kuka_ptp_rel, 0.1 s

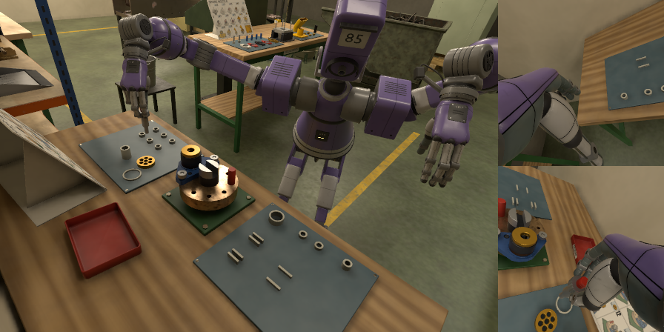R joints 10 106 45 70 118 -81 -30, 493 -495 209, 0 1 -100, 91 41 1, 24, tips 15 27 124, 24 66 125, 6 66 125, -10 42 56. L joints 21 129 42 109 109 -69 44, 487 240 256, 0 0 -100, -100 0 0, 96, tips 15 12 123, 21 -106 124, 4 -106 125, -13 -107 122. Torso joints 318. Base. Camera 1112 23 604, -77 -23 -60, -34 94 8

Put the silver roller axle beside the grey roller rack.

R: PTP_REL {A1 0.52, A2 -0.98, A3 -0.94, A4 -0.69, A5 -2.40, A6 0.62, A7 2.27}
R: GRIP(9.4)
